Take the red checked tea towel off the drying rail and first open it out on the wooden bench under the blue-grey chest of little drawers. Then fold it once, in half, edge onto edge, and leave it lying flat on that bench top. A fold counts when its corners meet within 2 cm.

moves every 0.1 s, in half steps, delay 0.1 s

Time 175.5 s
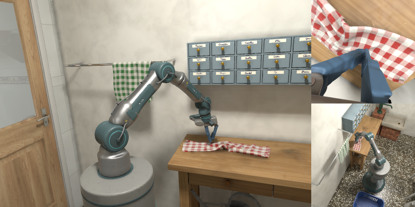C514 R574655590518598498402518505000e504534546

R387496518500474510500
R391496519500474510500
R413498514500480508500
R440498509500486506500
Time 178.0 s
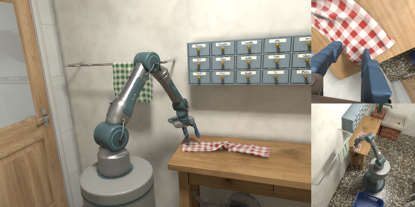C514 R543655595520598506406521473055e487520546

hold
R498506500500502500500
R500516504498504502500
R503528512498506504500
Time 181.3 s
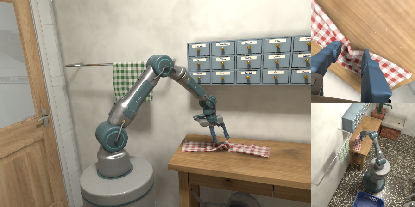C514 R581648569517599500401517500063e504526533

R505540530504528540500
R503540520503518526500
R500542510503508512500
R498542502502504504500
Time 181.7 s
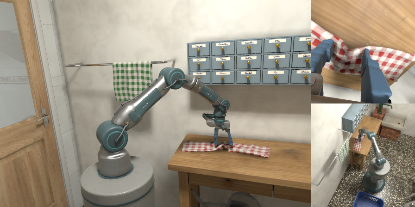C514 R583657576489599501402489518072e517542537

R498534498
R498524496500500500504
R491510486500502500500
R485502475502506500508
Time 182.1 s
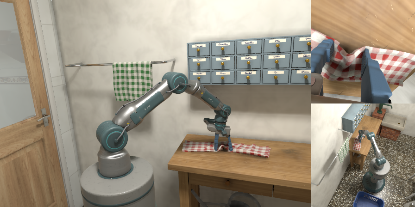C514 R582664576487599502403487520072e520547538

R480502465502508502500
R478502463500508502505
R478502465500508502500
R478502467500510502504
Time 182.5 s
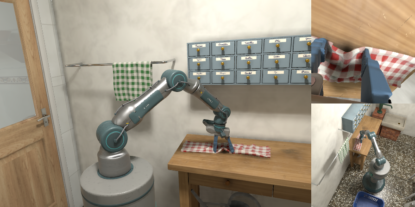C514 R579664570487599504404487525085e518543535

R478502465500510502500
R478502467500508502500
R485504477
R492500490
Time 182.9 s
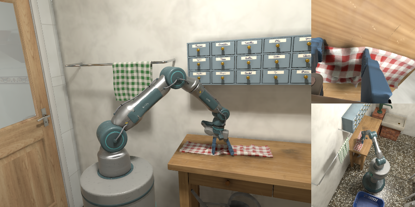C514 R575664564486599505406486531089e517539532

R496482496
R500460494498498498495
R517434487497494488500
R539422480495488474485
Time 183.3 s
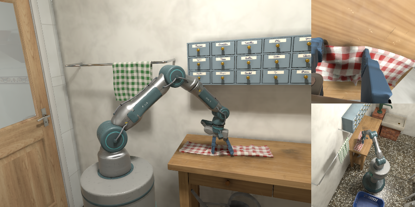C514 R575661563487599505406486531089e515537530

R567426473492480458500
R581438468492476450496
R573454472492478456500
R551468481494484466500
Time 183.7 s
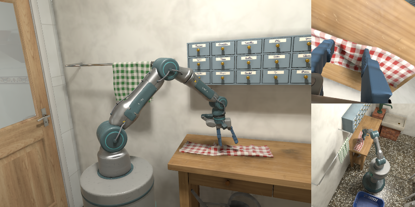C514 R588647558513599500403512519070e508527527

R528484491497492482500
hold
R500498498500500498500
hold
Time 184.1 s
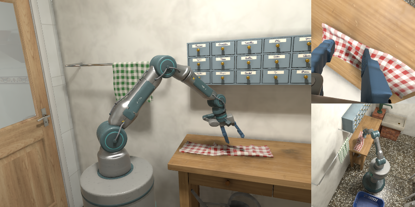C514 R595643555527596499404527511070e506525526

R498496498
R502498498500500500497
R518500499500500498500
R538502500502500494493
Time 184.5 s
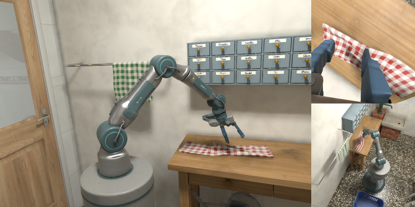C514 R595643555528596499405528511070e506525526

R570506501504500492500
R598508499503500488494
R612510500505502486500
R614510502505502484495
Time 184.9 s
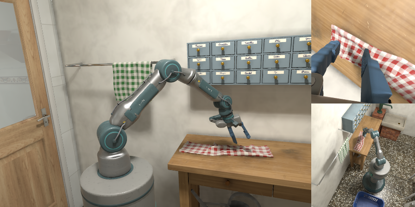C514 R609644556533595501406532512057e513532526

R614508502505500484500
R608508503505500486500
R584504502503500488500
R556502501504500490500
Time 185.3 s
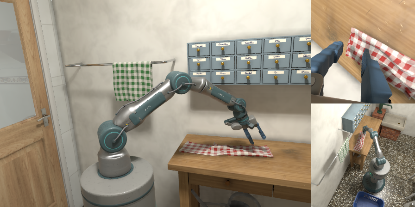C514 R633647557541591504409540514052e524547527

R526498501
R506498500502500496497
R498496500
hold
